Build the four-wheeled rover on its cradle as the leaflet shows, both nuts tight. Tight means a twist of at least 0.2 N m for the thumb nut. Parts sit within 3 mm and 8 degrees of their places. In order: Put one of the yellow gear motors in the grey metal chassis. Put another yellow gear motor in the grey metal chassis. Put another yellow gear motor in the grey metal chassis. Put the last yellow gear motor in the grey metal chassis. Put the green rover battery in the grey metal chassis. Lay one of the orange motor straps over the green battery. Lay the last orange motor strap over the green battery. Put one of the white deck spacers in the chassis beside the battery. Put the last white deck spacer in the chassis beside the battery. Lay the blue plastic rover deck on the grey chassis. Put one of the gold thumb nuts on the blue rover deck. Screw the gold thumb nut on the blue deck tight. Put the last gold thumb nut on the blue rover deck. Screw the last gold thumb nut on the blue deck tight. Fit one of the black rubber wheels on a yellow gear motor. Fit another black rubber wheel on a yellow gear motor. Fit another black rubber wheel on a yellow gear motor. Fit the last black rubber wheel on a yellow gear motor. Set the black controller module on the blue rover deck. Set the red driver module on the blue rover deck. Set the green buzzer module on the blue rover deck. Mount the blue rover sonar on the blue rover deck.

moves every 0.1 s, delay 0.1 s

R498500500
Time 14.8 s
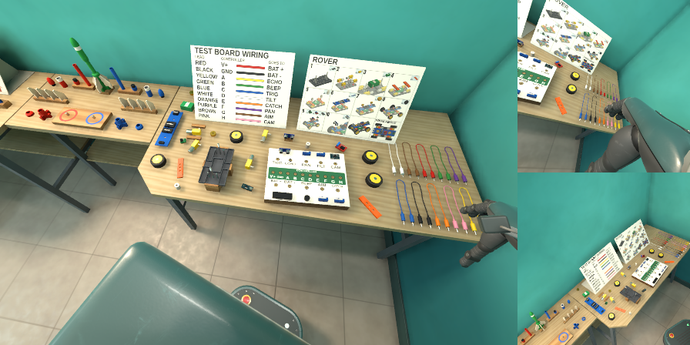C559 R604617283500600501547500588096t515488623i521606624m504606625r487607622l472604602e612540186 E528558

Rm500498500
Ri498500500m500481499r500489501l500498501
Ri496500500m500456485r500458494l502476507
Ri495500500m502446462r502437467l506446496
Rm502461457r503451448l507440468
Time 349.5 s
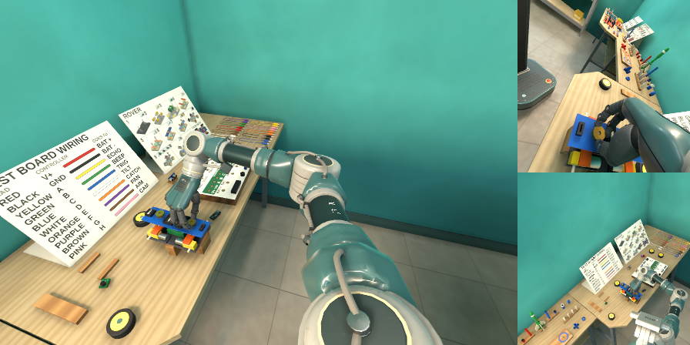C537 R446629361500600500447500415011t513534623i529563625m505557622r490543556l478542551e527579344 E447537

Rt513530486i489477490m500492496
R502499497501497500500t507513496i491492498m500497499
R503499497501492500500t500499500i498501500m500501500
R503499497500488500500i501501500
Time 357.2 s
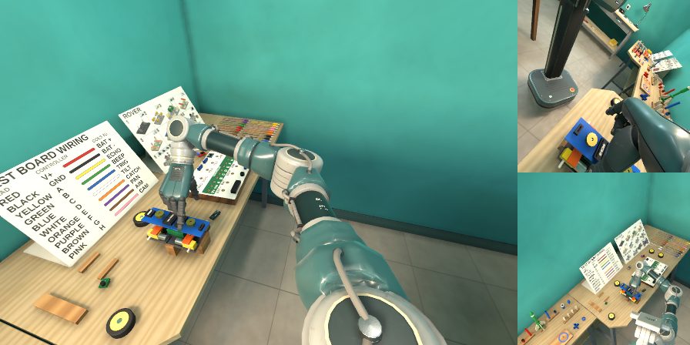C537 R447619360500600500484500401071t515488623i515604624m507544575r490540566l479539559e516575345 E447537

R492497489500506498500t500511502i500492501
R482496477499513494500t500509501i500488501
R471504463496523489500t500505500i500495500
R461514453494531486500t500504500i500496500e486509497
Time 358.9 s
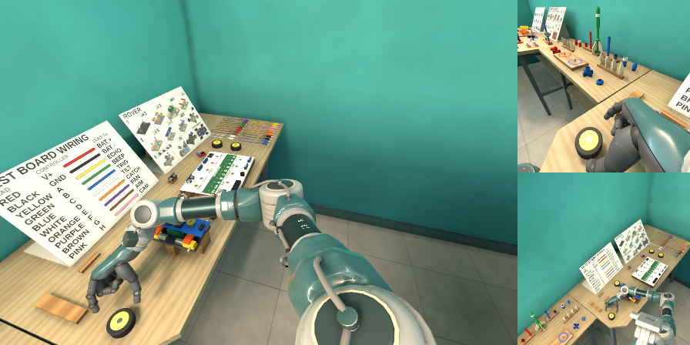C537 R412644311512584447403499476050t515502624i515591625m506544574r490540566l478539560e510593340 E447537

hold
hold
R501500499
hold
R500500499
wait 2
R501505496500500499500
R503511492
R504517489
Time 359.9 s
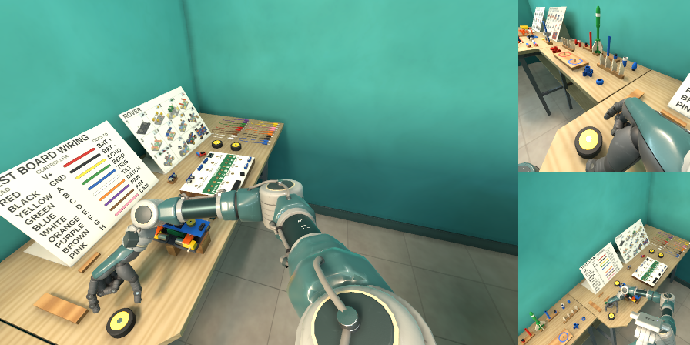C537 R412645310513584447403500476050t515502624i515591625m506544574r490540566l478539560e510593340 E447537

R504518488
R503514489
R501508493
R501504496
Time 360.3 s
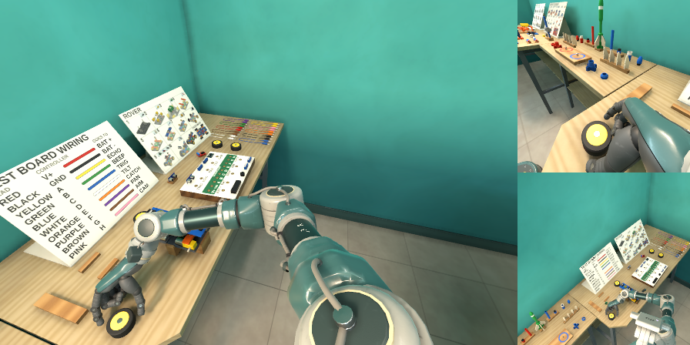C537 R414652306513584447403500476050t515502624i515591625m506544574r490540566l478539560e511596338 E447537

hold
hold
hold
Rt500506500i500495500
hold
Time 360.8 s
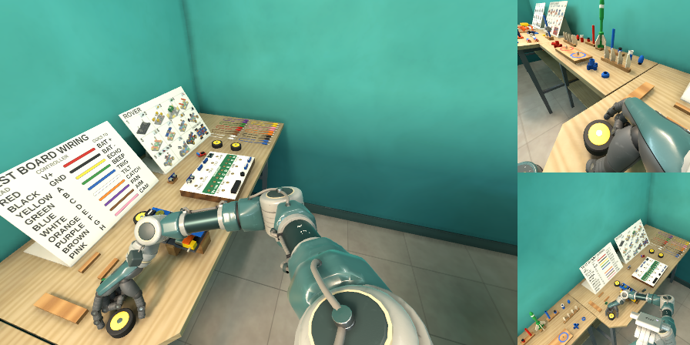C537 R414653306513584447403500476050t515502624i515591625m506544574r490540566l478539560e511597338 E447537

Rt500506500i500495500
Rt500505500i500495500
Rt500505500i500495500
Rt500504500i500495500
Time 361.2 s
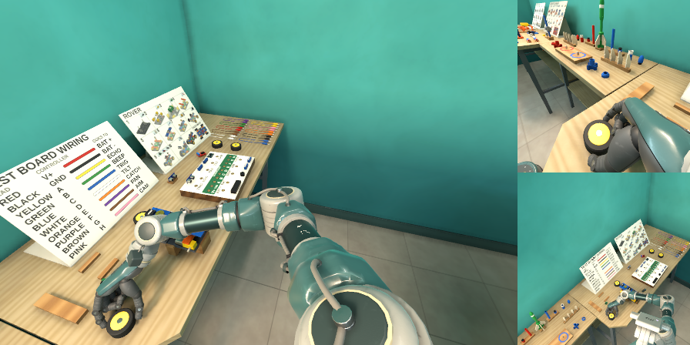C537 R414653306513584447403500476039t515510624i515584625m506544574r490540566l478539560e511597338 E447537

Rt500504500i500495500
Rt500499500i500499500
Rt501508500i501491500m500500499r500500499l501500499
Rt501518498i501482498m500500497r500500497l501500497
Rt501525496i502476496
Rm500500497r500500497l501500497
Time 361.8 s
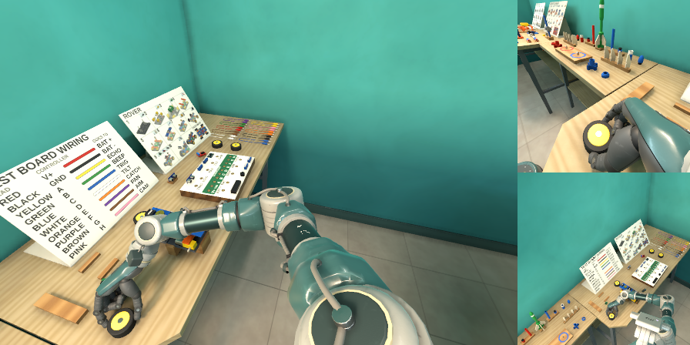C537 R414653306513584447403500476034t515513624i515580626m506544573r490540565l479539559e511597338 E447537

Rt502527495i503475495m500500497r500500497l501500497
Rm500500497r500500497
Rt502526495m500500497r500500497l500500498
hold
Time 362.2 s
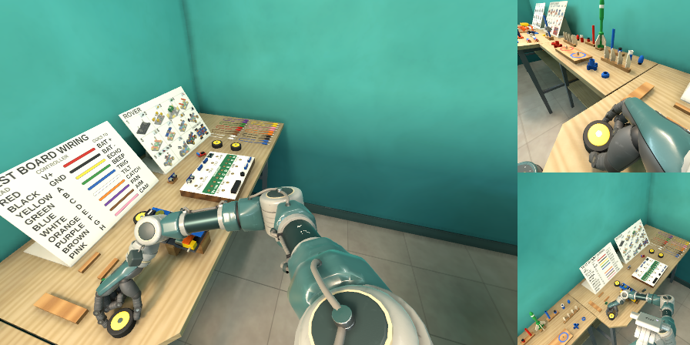C537 R414653306513584447403500476033t515514624i516580626m506544568r491540560l480539555e511597338 E447537

Rm500500497r500501497l500500498
R500496498
R500488498m500500497l500501498
R501472499507503501500
R503452499519507503500m500501498r499501499l500501499
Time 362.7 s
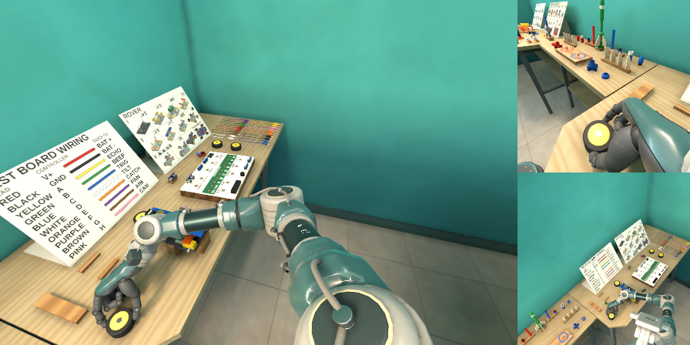C537 R414651305513584447403500476033t515514624i516580626m506544565r491541557l479540552e511596339 E447537

R507441499528509504500
R512443501533511504500
R517458507535512503500r500502499l500501499
R523476514535512502500
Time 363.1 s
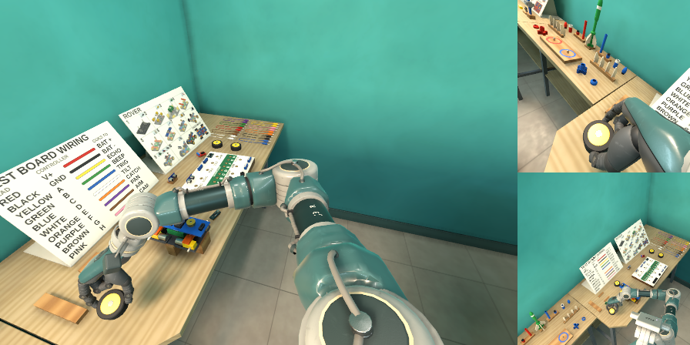C537 R417630307504598480401502489033t515514624i516580626m506545563r490541556l479541551e517580344 E447537

R528496520536512500500e508490502
R529512522536512498500
R527524522536512496500
R525532522536512494500
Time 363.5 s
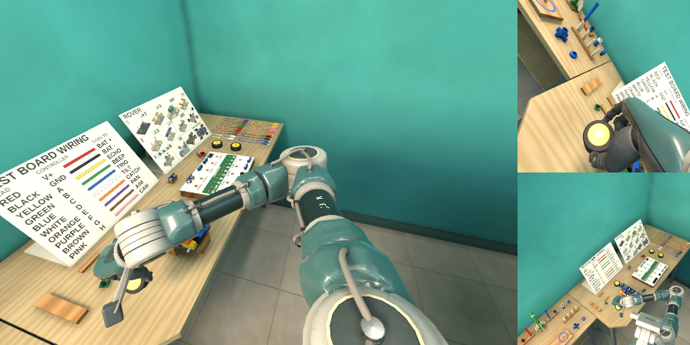C537 R427626317503595531400500508033t515514624i516580626m506545563r490543556l478542550e520575345 E447537

R524535524535512493500
R525537529533511492500e482524492
R521530527526509492500e488518494
R514517520516506495500e495509497
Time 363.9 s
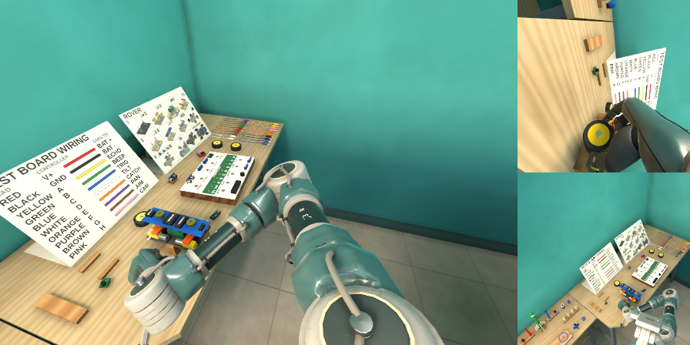C537 R438639330518568571403500525033t515514624i516580626m506545563r490543556l478542550e513585343 E447537

R507507511508503497500
R503502504
hold
hold
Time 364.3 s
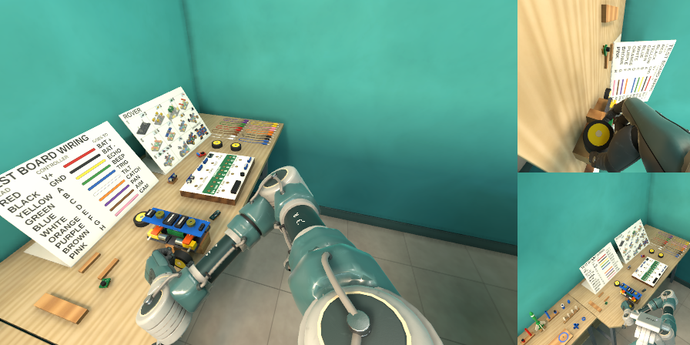C537 R442643336525556579405500531033t515514624i516580626m506545563r490543556l478542550e512587342 E447537

R501500500
R502499501
R503499502500499500500
R503499503
R503500504
